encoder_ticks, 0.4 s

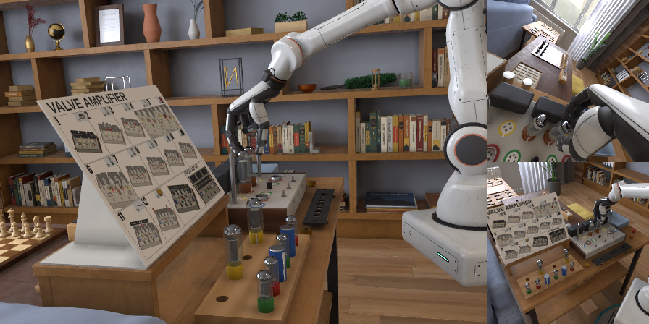R joints 32 0 112 -16 37 1, 544 -297 946, 0 0 -100, 79 -62 0, 39, tips 21 36 176, 34 96 178, 9 96 178, -14 59 84, -31 57 76. Torso joints 377. Base. Camera 700 1028 1178, -10 -98 -20, -99 12 -6
2416,2043,3322,1866,2467,2056,39,21,36,176,34,96,178,9,96,178,-14,59,84,-31,57,76,377,0,0,2048

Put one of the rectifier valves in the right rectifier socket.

2414,2028,3287,1853,2526,2039,42,21,35,176,34,97,178,9,98,178,-14,58,93,-30,56,82,377,0,0,2048
